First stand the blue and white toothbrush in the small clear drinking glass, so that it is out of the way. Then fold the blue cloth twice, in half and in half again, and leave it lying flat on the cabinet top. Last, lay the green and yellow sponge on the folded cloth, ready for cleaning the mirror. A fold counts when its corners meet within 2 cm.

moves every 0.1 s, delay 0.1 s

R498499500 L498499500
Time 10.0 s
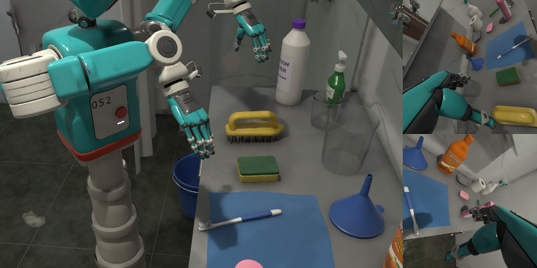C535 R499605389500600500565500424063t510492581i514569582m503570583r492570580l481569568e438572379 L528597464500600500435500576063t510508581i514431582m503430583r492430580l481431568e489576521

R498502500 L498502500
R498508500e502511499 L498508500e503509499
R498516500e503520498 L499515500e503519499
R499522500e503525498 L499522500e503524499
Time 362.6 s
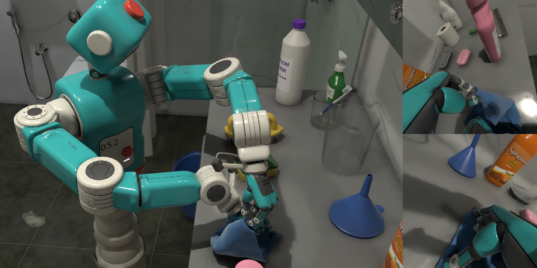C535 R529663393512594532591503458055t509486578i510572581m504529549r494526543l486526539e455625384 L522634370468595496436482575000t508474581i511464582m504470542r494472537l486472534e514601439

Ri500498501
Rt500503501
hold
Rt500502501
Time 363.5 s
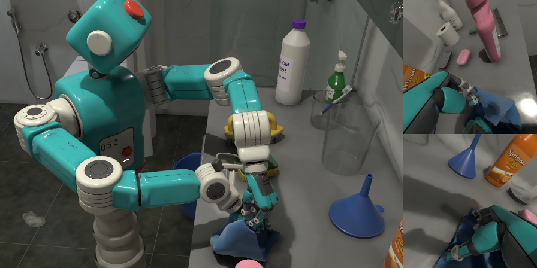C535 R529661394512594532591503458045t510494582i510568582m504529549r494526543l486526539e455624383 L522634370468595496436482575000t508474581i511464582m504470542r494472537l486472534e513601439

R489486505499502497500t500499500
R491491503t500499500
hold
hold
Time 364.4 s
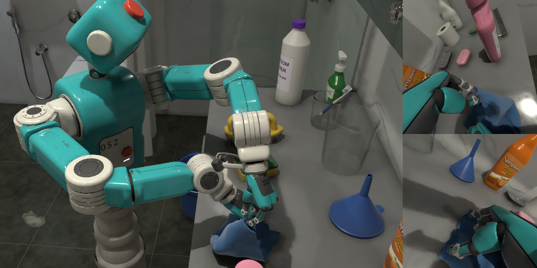C535 R525656395510594533592503462032t510502583i510559583m504529549r494526543l486526539e452621380 L522634370468595496436482575000t508474581i511464582m504470542r494472537l486472534e514601439

R496500501501496502500t500500499i500498499
Rt500500499i500499499
R498503501
R498507501t500501500
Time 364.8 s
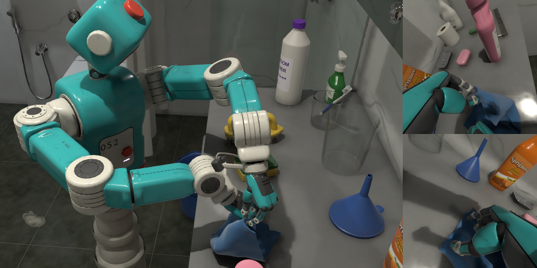C535 R524656395505594535594507468028t510505582i510556583m504529549r494526543l486526539e452622381 L522634370468595496436482575000t508474581i511464582m504470542r494472537l486472534e514601439

R497508501t500501500
R497508501
R498509501
R499509501
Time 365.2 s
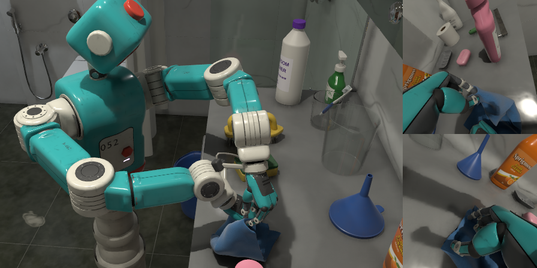C535 R524660395505594535594507468028t510505582i510557583m504529549r494526543l486526539e452623381 L522634370468595496436482575000t508474581i511464582m504470542r494472537l486472534e514601439

R498506501
hold
hold
Ri499499500
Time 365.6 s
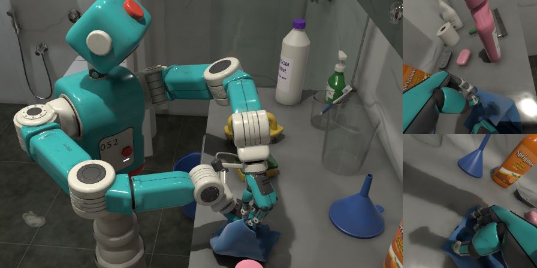C535 R524662395505594535594507468028t511505582i510557582m504529549r494526543l486526539e452625381 L522634370468595496436482575000t508474581i511464582m504470542r494472537l486472534e514601439

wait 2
R498501501
Rt498498500i499502501
R499501500t498497500
R500501500499500499500t498494500i499506500
R501502500t499495500i499507500
R502502500t499493500i499510499
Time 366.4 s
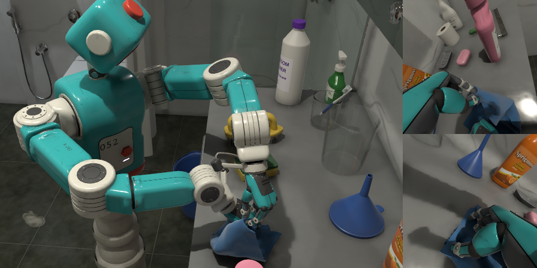C535 R525662395506594534594506468031t509502582i510557583m504529549r494526543l486526539e452625381 L521634370468595496436482575000t508474581i511464582m504470542r494472537l486472534e513601439

R502502500500501500500t500495500i499510499
R501502500t501496500i500510497
R501501500500501500500t501499500i500507498
R501501500499501499500t501498499i500507497
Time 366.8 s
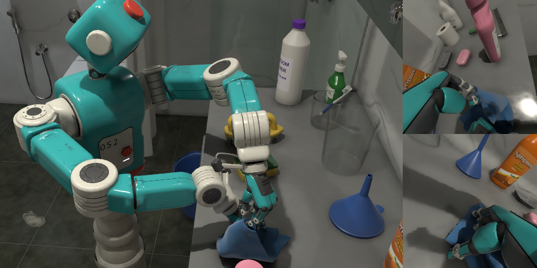C535 R526662394507594534594505467044t509495582i510568582m504529549r494526543l486526539e453625382 L522634370468595496436482575000t508474581i511464582m504470542r494472537l486472534e513601439

R501501500
Ri499502499
Rt500499500i499499500
R498499501i499497501
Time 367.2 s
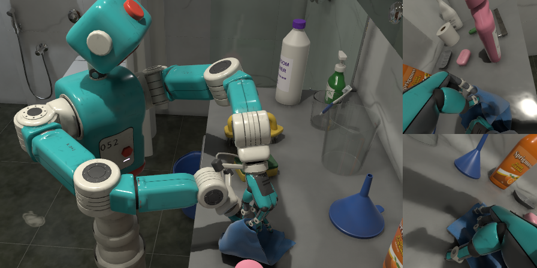C535 R528663393508594533594504466049t510493581i510575579m504529549r494526543l486526539e454625383 L522634370468595496436482575000t508474581i511464582m504470542r494472537l486472534e513601439

Ri500496501
Ri500496501
Ri500495502
Ri500494502
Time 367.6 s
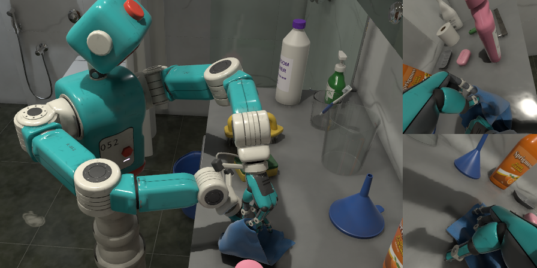C535 R528663393508594533594504466048t510493581i510572580m504529549r494526543l486526539e454625383 L522634370468595496436482575000t508474581i511464582m504470542r494472537l486472534e514601439

Ri500492503
Ri500491502
Ri500491502
Ri500491502
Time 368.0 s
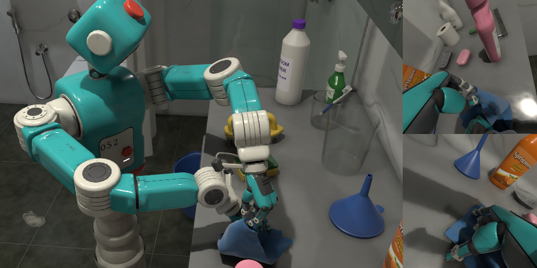C535 R528662393508594533594503466046t510493581i510568582m504529549r494526543l486526539e454625383 L522634370468595496436482575000t508474581i511464582m504470542r494472537l486472534e514601439

Ri500492502
hold
Ri499493501
R497498502
R496491503
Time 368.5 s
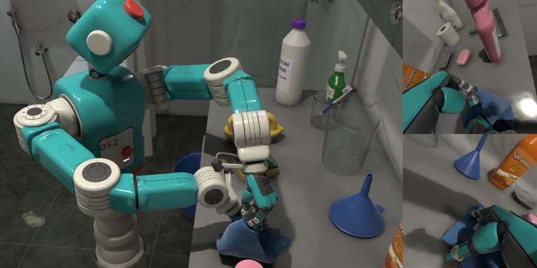C535 R528662393509594533594503466043t510493581i511564583m504529549r494526543l486526539e454625383 L522634370468595496436482575000t508474581i511464582m504470542r494472537l486472534e513601439

R494487504500503499500
R491489505499507497500i500505499
R489492506498509495500i500509499
R487494508497510495500i500509498
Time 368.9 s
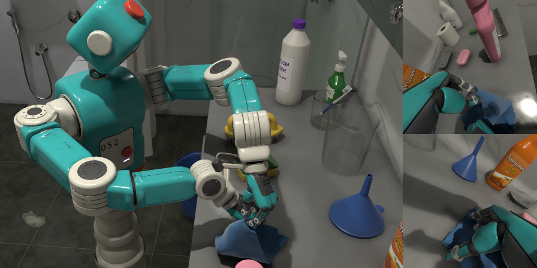C535 R526659395512594532592501462041t510493581i510559584m504529549r494526543l486526539e452622381 L522634370468595496436482575000t508474581i511464582m504470542r494472537l486472534e514601439

R488495508498510495500
R491497507499508496500
R494498505499505498500i500501500
hold
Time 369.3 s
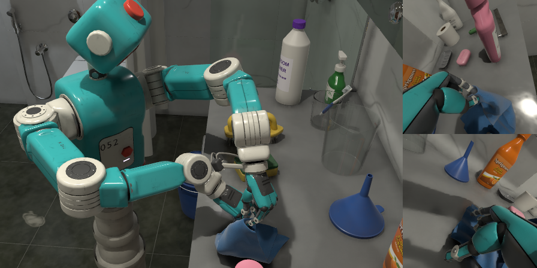C535 R523657397522594527586494450046t510493581i510568582m504529549r494526543l486526539e449621378 L522634370468595496436482575000t508474581i511464582m504470542r494472537l486472534e514601439

hold
hold
Rt500514501i500487501
hold
Rt500512500i500489500
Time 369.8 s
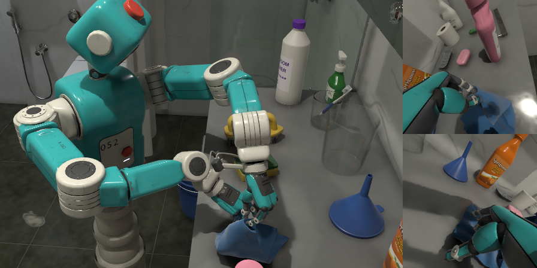C535 R522657398523594526585493448041t510496582i510565583m504529549r494526543l486526539e449621378 L522634370468595496436482575000t508474581i511464582m504470542r494472537l486472534e513601439

Rt500508499i500491499
Rt500508500i500490500
Rt500508500i500495500
Rt500502500i500495500
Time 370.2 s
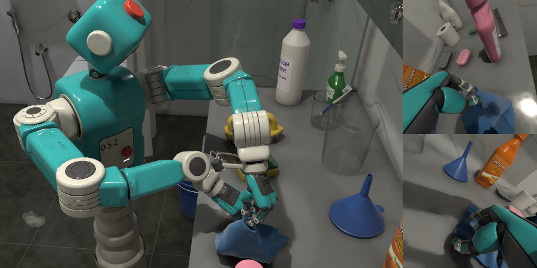C535 R522657398523594526585493448019t510510582i510550583m504529549r494526543l486526539e449621378 L522634370468595496436482575000t508474581i511464582m504470542r494472537l486472534e514601439

Rt500503500
Rt500503499i501494499
Rt501510498i502490498m500500499r500500499l501500499
Rt500501500i500501500m500500501r500500501l501500500
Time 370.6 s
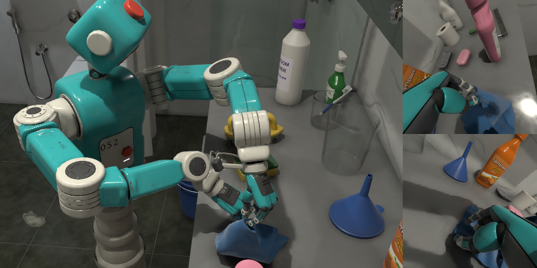C535 R522657398523594526585493448012t510515582i510545583m504529549r494526543l486526539e449621378 L522634370468595496436482575000t508474581i511464582m504470542r494472537l486472534e514601439

Rm500500501r500500501
Rl500500501
hold
hold
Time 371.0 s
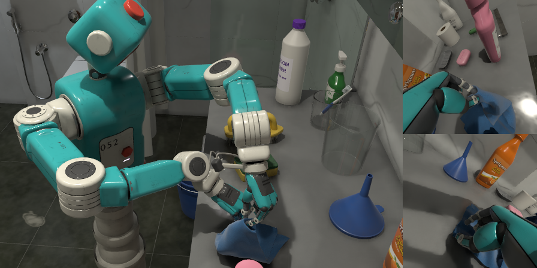C535 R522657398523594526585493448011t510516582i510545583m504529549r494526544l486526539e449621378 L522634370468595496436482575000t508474581i511464582m504470542r494472537l486472534e514601439

R495505501
R493510501
R493511501
R495509500
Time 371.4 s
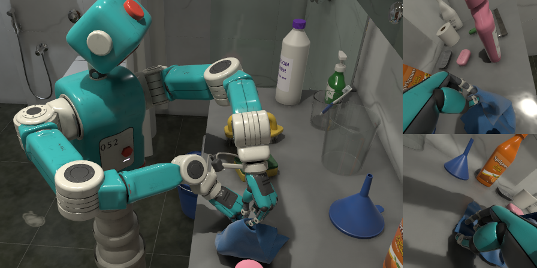C535 R521659398523594526585493448011t510516582i510545583m504529549r494526544l486526539e448622377 L522634370468595496436482575000t508474581i511464582m504470542r494472537l486472534e514601439

R497508500
R497506501
R498503501
Rt500503500i500497500
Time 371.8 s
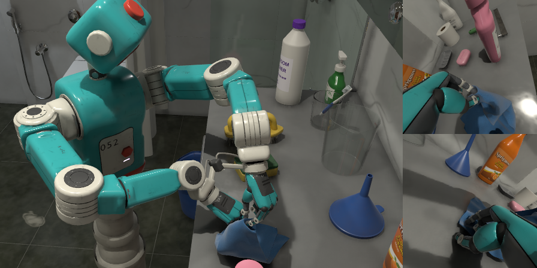C535 R520662398523594526585493448011t510516582i510546583m504529549r494526544l486526539e447624377 L522634370468595496436482575000t508474581i511464582m504470542r494472537l486472534e514601439

R499500500t500506499i500495499m500500499r500500499
R500500500t500511497i501490497m500500498r500500498l500500498
R501500500t501514496i502488496
R501500500t501507498i501494498m500500498r500500498l501500498
R500499499t501508497i501493498m500500498r500500498l501500498
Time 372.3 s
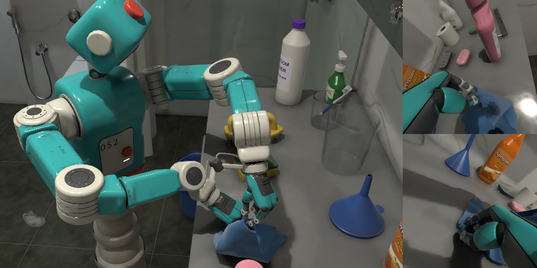C535 R521662397523594526585493448000t510526580i511537580m504529548r494526542l486526538e447624377 L522634370468595496436481575000t508474581i511464582m504470542r494472537l486472534e513601439

R500499499m500500498
Rt501508497m500500498r500500498l500500498
Ri501493497m500500498
Rt501509497i501492497m500500498r500500498
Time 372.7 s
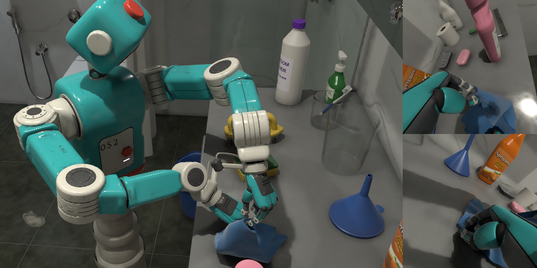C535 R521662397523594526585493448000t510526580i511536581m505529545r494526540l486526536e448624377 L522634370468595496436482575000t508474581i511464582m504470542r494472537l486472534e514601439

Rm500500498l500501499
Rm500500498
Rt501510496i502491497
Rr500501499l500501499
R499496501m500501499
R500492500t501511496
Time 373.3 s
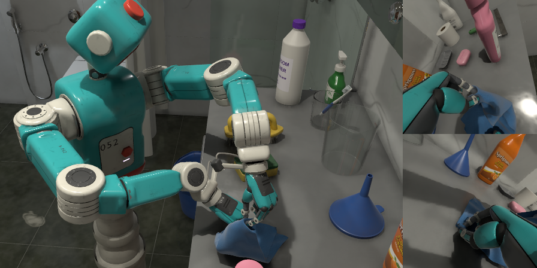C535 R521662397523594526585493448000t511526581i512536581m505529542r494527538l486527534e448624377 L522634370468595496436482575000t508474581i511464582m504470542r494472537l486472534e513601439

R503492499i500491496r499501499
R505494498500500499500t501511496
R503497498
Ri502490496r500501500
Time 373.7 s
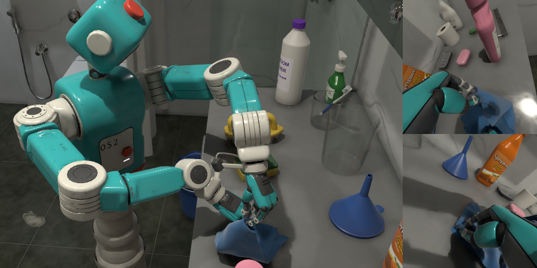C535 R523660396524594526585493448000t510527581i511536582m505530541r493528537l486528534e449622378 L522634370468595496436482575000t508474581i511464582m504470542r494472537l486472534e514601439

hold
Ri502489495
Rt502511495
hold
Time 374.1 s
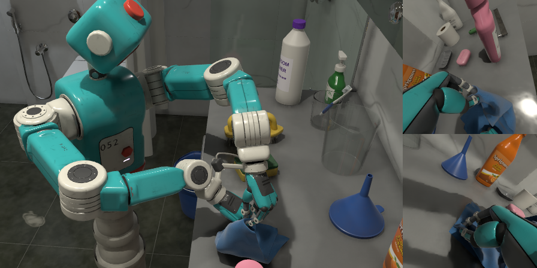C535 R523660395524594526585493448000t510527581i513536582m505530541r493528537l486528534e449622378 L522634370468595496436482575000t508474581i511464582m504470542r494472537l486472534e514601439

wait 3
Rt501511496
hold
R501500499
R504500497
R505500497
R505500498
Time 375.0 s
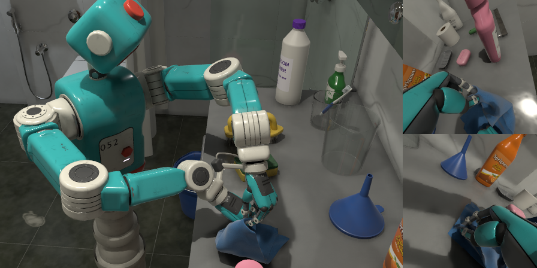C535 R525660395524594526585493448000t510528581i514536582m505530541r493528537l486528534e449623378 L522634370468595496436482575000t508474581i511464582m504470542r494472537l486472534e514601439

R502500499
hold
hold
R497503501
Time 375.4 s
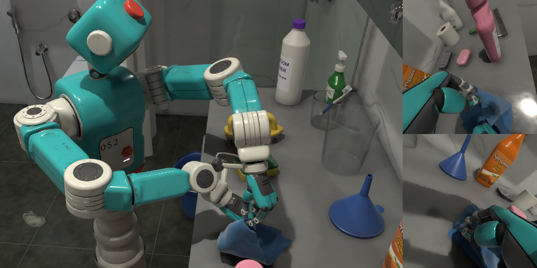C535 R526660394524594526585493448000t510528581i514536582m505530541r493528537l486528534e451623379 L522634370468595496436482575000t508474581i511464582m504470542r494472537l486472534e514601439

R497505502
R497506502500499500500
R497505501
hold
